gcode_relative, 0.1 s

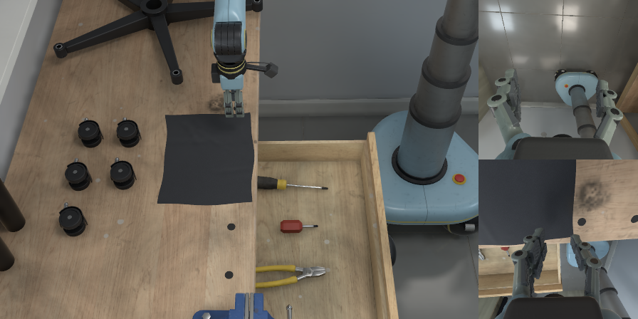R 336 -613 231, -6 0 -100, -100 0 6, 39. L 615 241 289, 0 0 -100, 0 -100 0, 104. Camera 1361 -504 1362, -60 -7 -80, -3 100 -6

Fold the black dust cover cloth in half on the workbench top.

G4 P0
